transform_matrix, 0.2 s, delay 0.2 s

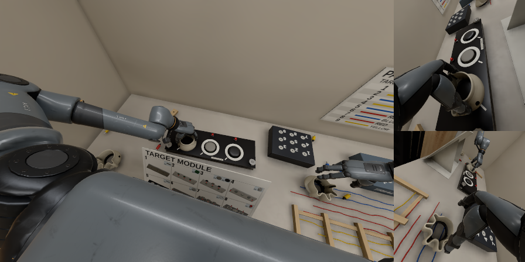R 392 -469 133, 0 0 -100, 8 100 0, 96, tips 17 -13 122, 29 102 125, 6 107 125, -13 40 67. L 420 169 73, -4 6 -100, -58 81 7, 54, tips 16 2 124, 28 -94 126, 6 -45 64, -14 -43 57. Base. Head 17 57. Camera 116 20 671, 52 16 -84, 29 -96 0
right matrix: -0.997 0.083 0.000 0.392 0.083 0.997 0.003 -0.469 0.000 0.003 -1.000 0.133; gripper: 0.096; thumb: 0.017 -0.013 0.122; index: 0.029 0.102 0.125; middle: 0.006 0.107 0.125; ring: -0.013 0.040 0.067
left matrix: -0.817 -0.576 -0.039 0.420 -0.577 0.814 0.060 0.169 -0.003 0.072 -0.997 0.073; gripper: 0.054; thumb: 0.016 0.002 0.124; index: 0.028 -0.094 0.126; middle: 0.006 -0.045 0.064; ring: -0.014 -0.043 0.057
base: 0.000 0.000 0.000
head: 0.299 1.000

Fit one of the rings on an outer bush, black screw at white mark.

right matrix: -0.997 0.083 0.000 0.392 0.083 0.997 0.003 -0.469 0.001 0.003 -1.000 0.133; index: 0.030 0.106 0.123; ring: -0.013 0.040 0.066
left matrix: -0.817 -0.576 -0.037 0.420 -0.577 0.815 0.057 0.170 -0.003 0.068 -0.998 0.072; gripper: 0.060; thumb: 0.016 0.006 0.124; index: 0.028 -0.098 0.126; ring: -0.013 -0.043 0.057
